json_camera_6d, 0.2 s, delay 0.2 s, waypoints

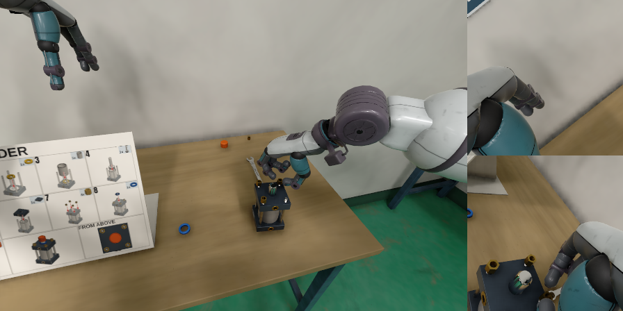R 124 69 540, 0 79 61, -77 -39 50, 7, tips 24 38 133, 26 78 135, 9 54 91. L -360 -191 454, 0 79 61, 9 61 -79, 119, tips 21 14 152, 30 -130 154, 6 -130 154. Base. Camera 1362, 0 -79 -61
{"right": {"position": [0.124, 0.069, 0.540], "rotation": [-0.635, 0.474, -0.610, -0.773, -0.390, 0.501], "gripper": 0.007, "thumb": [0.024, 0.038, 0.133], "index": [0.026, 0.078, 0.135], "middle": [0.009, 0.054, 0.091]}, "left": {"position": [-0.360, -0.191, 0.454], "rotation": [0.996, -0.058, 0.073, 0.093, 0.611, -0.786], "gripper": 0.119, "thumb": [0.021, 0.014, 0.152], "index": [0.030, -0.130, 0.154], "middle": [0.006, -0.130, 0.154]}, "base": [0.000, 0.000, 0.000]}

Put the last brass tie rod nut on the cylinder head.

{"right": {"position": [0.124, 0.069, 0.540], "rotation": [-0.640, 0.469, -0.609, -0.769, -0.396, 0.503], "gripper": 0.007, "thumb": [0.024, 0.038, 0.133], "index": [0.026, 0.078, 0.135], "middle": [0.009, 0.054, 0.092]}, "left": {"position": [-0.360, -0.191, 0.454], "rotation": [0.996, -0.057, 0.074, 0.094, 0.612, -0.785], "gripper": 0.119, "thumb": [0.021, 0.013, 0.152], "index": [0.030, -0.130, 0.154], "middle": [0.006, -0.130, 0.154]}, "base": [-0.001, 0.000, 0.000]}
